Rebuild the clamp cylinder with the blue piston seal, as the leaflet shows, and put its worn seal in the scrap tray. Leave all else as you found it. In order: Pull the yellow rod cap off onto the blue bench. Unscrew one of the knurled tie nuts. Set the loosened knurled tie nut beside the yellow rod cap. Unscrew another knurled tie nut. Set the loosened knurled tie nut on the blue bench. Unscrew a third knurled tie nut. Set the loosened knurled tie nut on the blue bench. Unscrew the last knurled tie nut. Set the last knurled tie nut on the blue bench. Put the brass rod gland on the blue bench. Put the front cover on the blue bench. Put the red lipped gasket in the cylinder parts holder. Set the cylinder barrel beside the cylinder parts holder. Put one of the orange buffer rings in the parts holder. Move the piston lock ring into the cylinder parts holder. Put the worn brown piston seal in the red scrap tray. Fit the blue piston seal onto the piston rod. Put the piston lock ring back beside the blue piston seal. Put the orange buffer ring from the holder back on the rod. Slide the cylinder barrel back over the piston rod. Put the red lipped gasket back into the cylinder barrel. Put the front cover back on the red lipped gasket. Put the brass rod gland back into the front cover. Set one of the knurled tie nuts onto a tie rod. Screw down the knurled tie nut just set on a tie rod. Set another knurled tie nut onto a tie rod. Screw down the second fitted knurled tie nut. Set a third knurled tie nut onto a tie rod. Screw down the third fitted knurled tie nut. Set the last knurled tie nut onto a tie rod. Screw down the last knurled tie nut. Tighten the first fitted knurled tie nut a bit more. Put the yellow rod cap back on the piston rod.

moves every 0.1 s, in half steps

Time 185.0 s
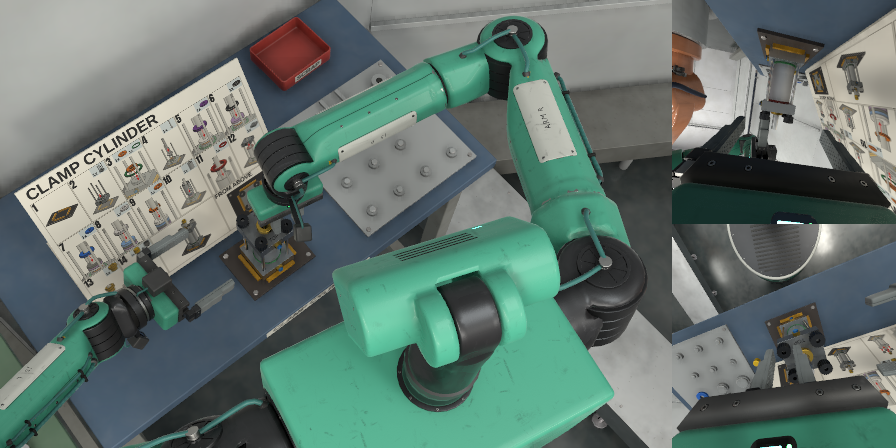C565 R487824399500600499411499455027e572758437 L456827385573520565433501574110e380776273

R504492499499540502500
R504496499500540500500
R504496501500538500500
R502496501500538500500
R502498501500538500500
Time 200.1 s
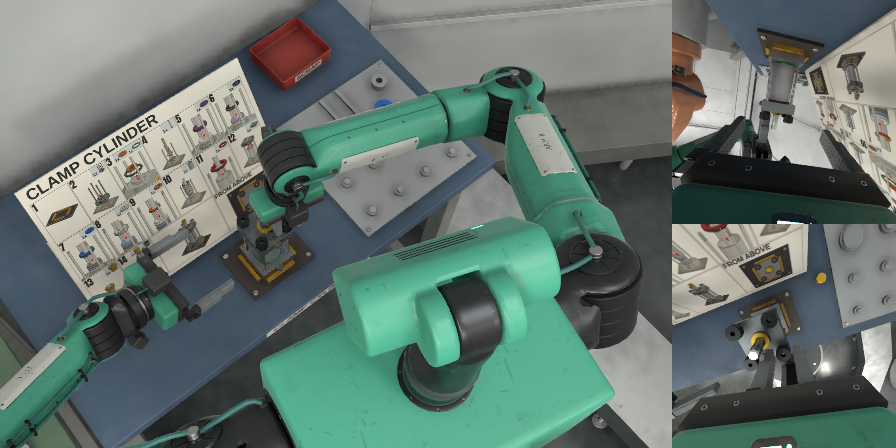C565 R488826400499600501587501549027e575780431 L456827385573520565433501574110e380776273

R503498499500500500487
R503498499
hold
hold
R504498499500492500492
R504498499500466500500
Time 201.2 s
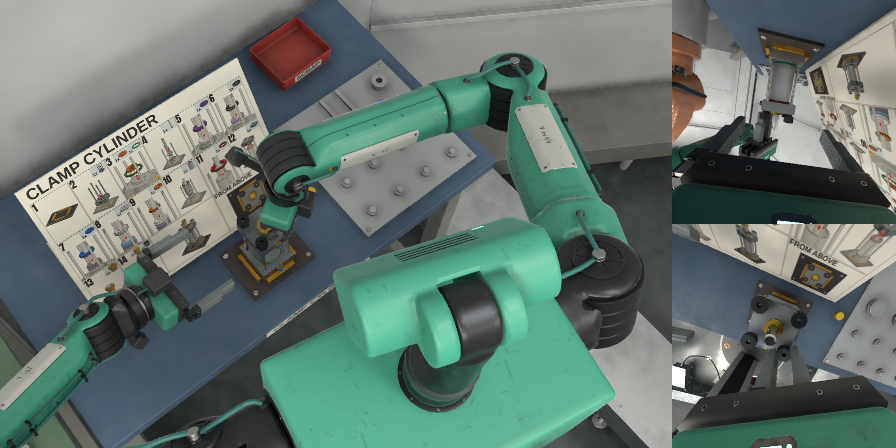C565 R488826400498600500522500597020e575773434 L456827385573520565433501574110e380776273

R503500499502386501500
R504500499502386501500
R503500499502390501500
R503500499502402501515
R503502499500442500508
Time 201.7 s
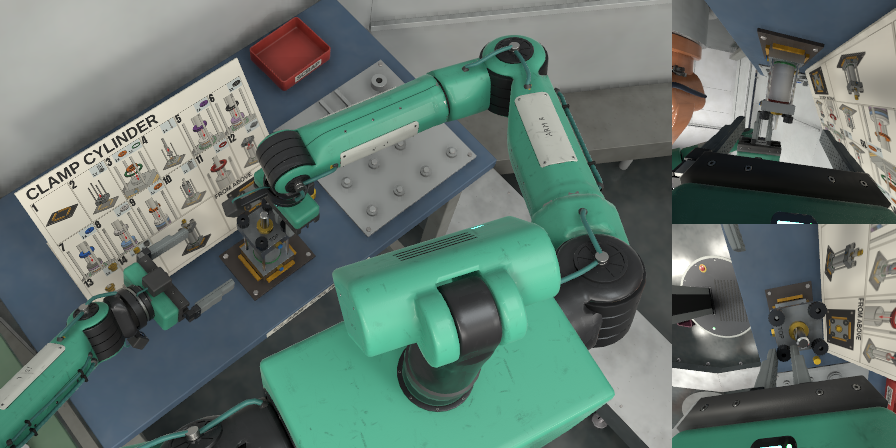C565 R487826400498600500430499572020e574766436 L456827385573520565433501574110e380776273

R503502499500480500500
R503498499
R503496499502506501500
R503498499500534500500
R503498499500566500500e499510497
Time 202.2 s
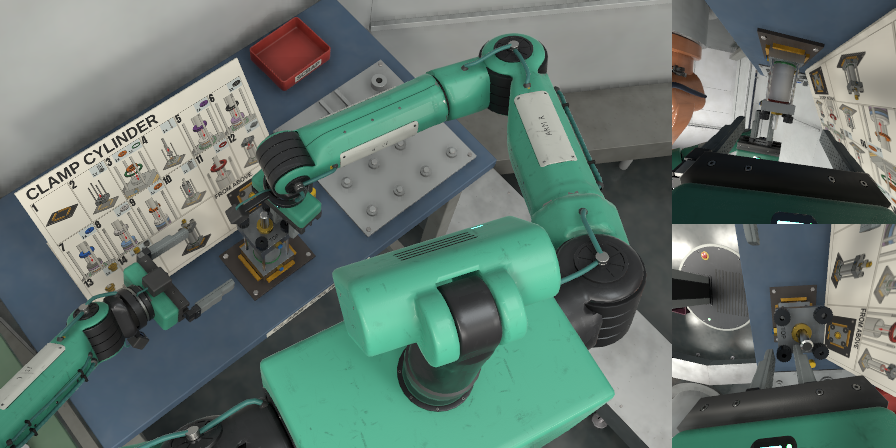C565 R487827399498600500431499572028e574766436 L456827385573520565433501574110e380776273

R503498499500592500500e501516496
R503498499500606500500e502522494
R503500499500612500500
R503498499500614500500
R503498499499616502500
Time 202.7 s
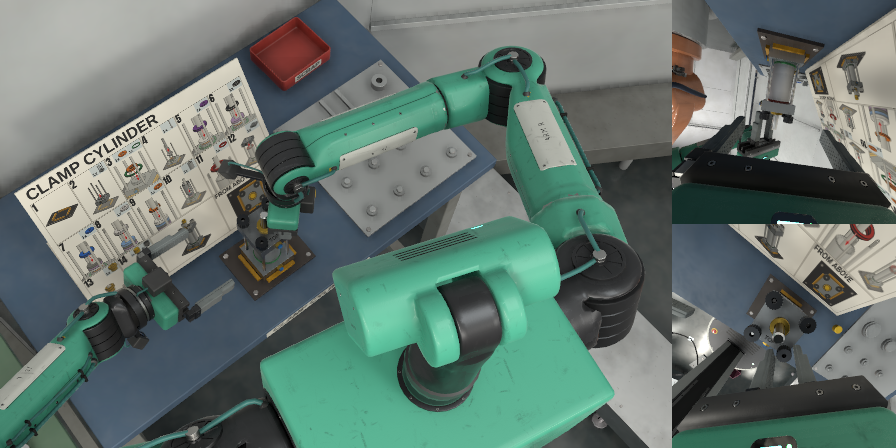C565 R488827400499600500518500598028e574772434 L456827385573520565433501574110e380776273

R502498501499614502500
R504500501498610499500
R504500501498596499500
R502498501500558500500
hold
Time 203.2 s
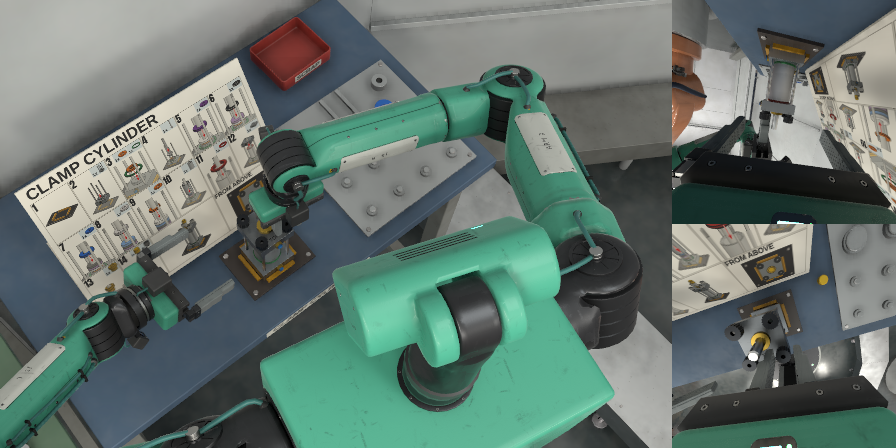C565 R488827400499600500587501550028e575779432 L456827385573520565433501574110e380776273

R503498499
R503500499500500500486
hold
hold
hold
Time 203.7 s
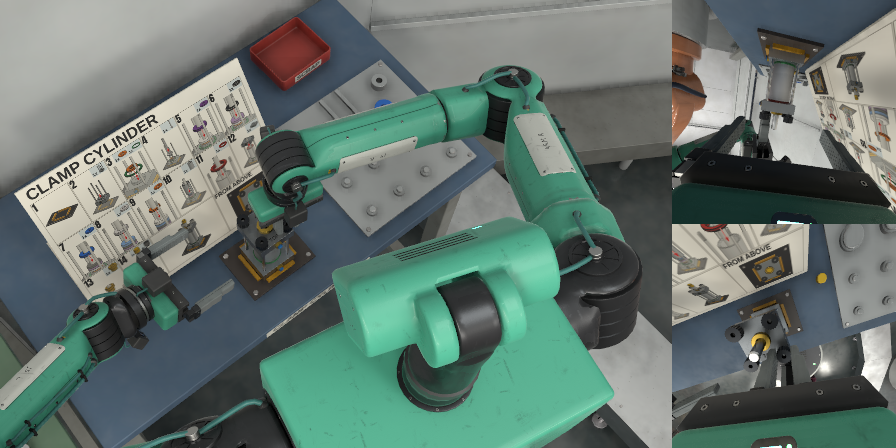C565 R488827400499600500587500549020e575779432 L456827385573520565433501574110e380776273

R504498499500492500492
R504498499502466501500
R505498497502436501500
R505498497500408500500
R505498497500392500500
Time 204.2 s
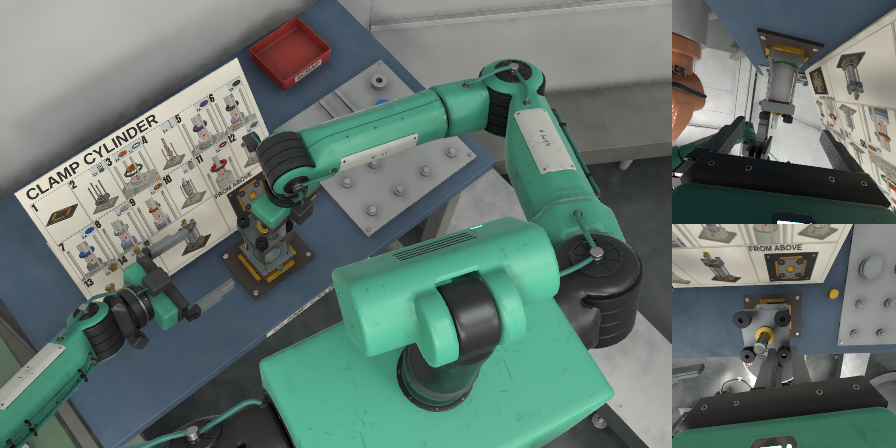C565 R488827400499600501560500580020e575776433 L456827385573520565433501574110e380776273

R504498499502386501500
R504498499502386501500
R504498499503384499500
R504498499503384499500
R504498499502388501500
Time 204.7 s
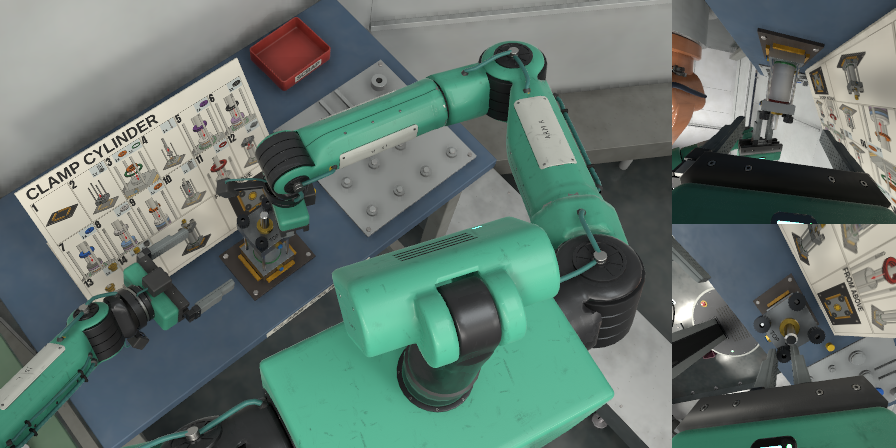C565 R487827400498600500462500592020e574768435 L456827385573520565433501574110e380776273

R503498499502402501500
R503494499502440501500
R502492501
R502492501500496500500
hold
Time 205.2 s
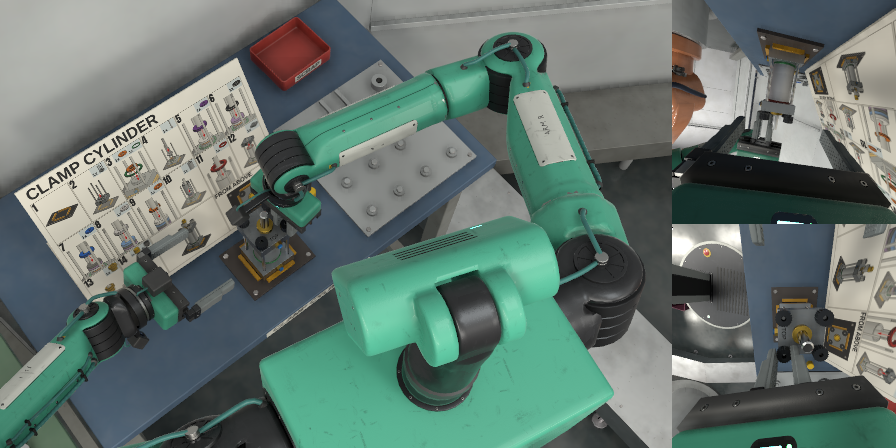C565 R487827400499600499424499565020e573765436 L456827385573520565433501574110e380776273

hold
R503498499
hold
R503498499500500500500
hold
R503498499500500500514
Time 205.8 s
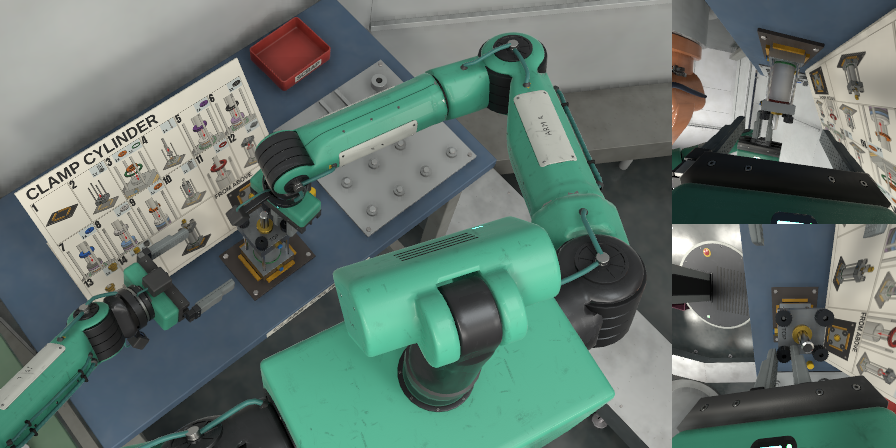C565 R487827399499600499424499565020e573765436 L456827385573520565433501574110e380776273

R503498499500500500507
hold
hold
hold
hold
hold
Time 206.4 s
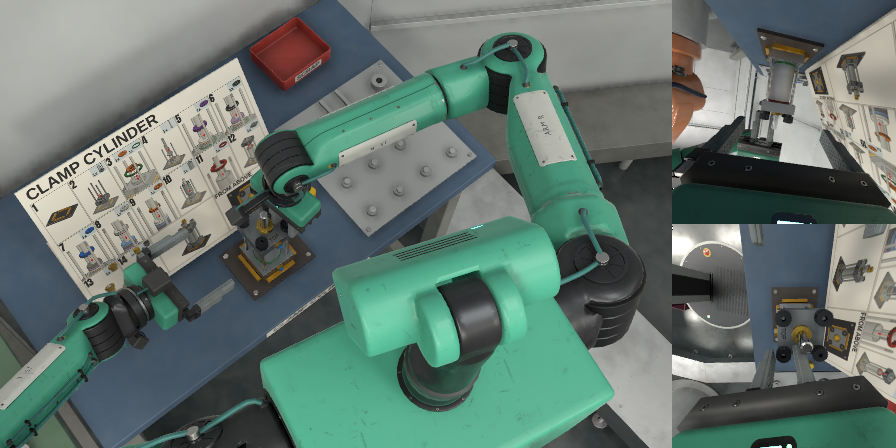C565 R487827399499600499424499565027e573765436 L456827385573520565433501574110e380776273

R504498499500510500500
R504498499500524500500
R503498499500548500500
R503498499500572500500
R503498499500594500500
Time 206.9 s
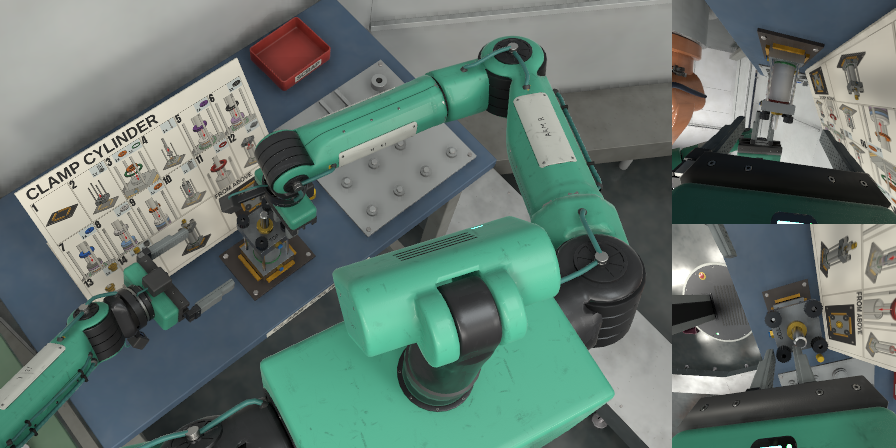C565 R487826400499600500450500587027e574768435 L456827385573520565433501574110e380776273

R504500499500608500500
R504500499500614500500
R503500499500614500500
R503498499500614500500
R503498497500612500500
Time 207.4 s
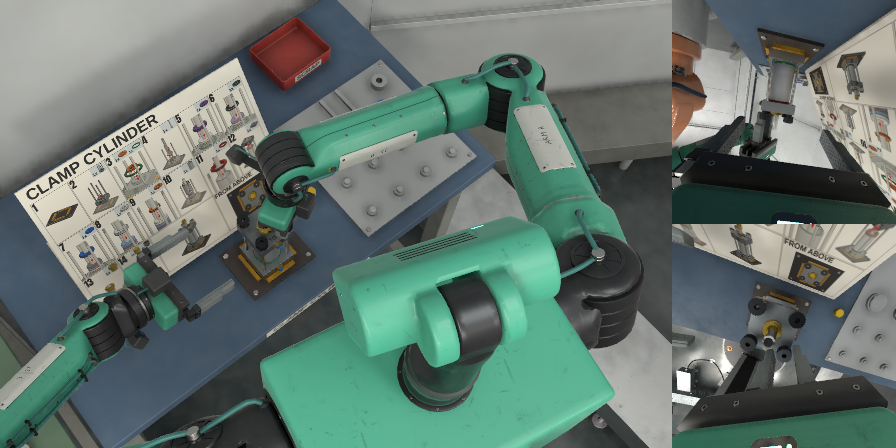C565 R488827400499600500547500588027e575775433 L456827385573520565433501574110e380776273

R504498499500598500500
R503498499500576500500
R503500499500544500500
R503498499
R504498501500502500500
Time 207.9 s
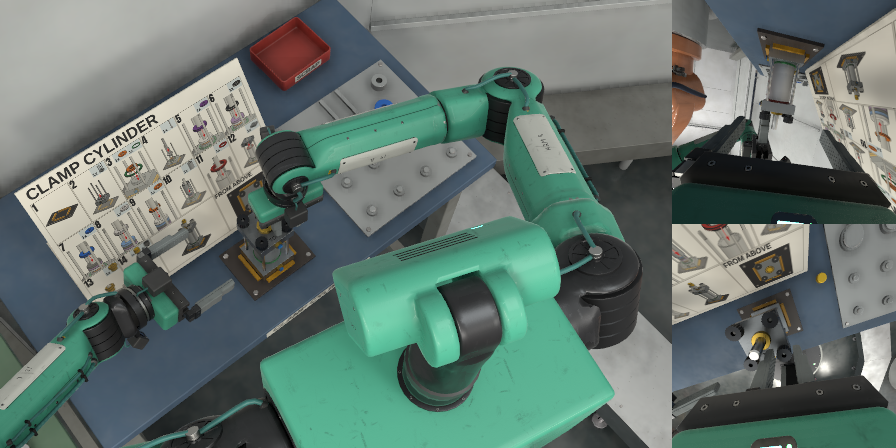C565 R488827400499600501587500549027e575780431 L456827385573520565433501574110e380776273

R503498499500500500487
R503498499
hold
hold
R503498499500496500492
R503498499500472500500
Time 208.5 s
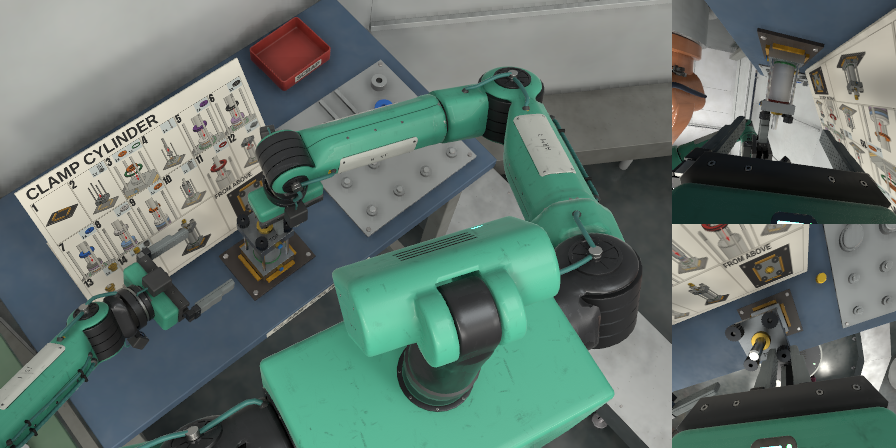C565 R488826400499600501587500550020e575780431 L456827385573520565433501574110e380776273

R503500499502442501500
R503500499502414501500
R503500499500396500500
R503500499500386500500
R503500499500386500500
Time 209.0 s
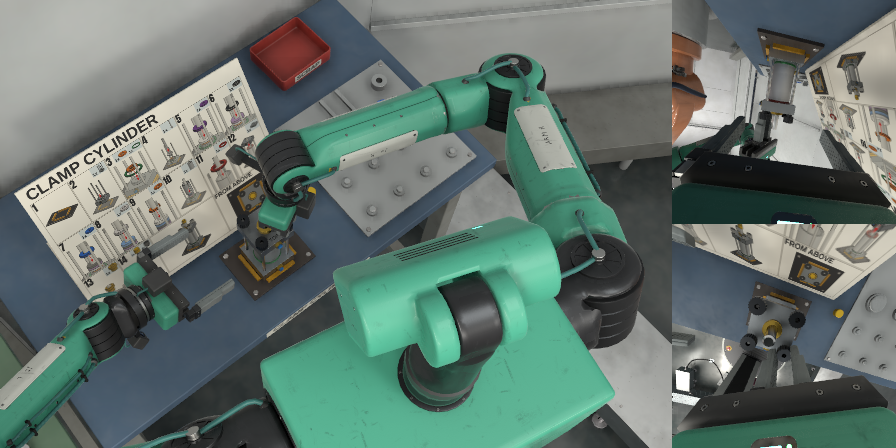C565 R488826400499600500527500596019e574774434 L456827385573520565433501574110e380776273

R503500499502386501500
R503500499502386501500
R503500499500388500500
R503500499500396500515
R503500499500434500508
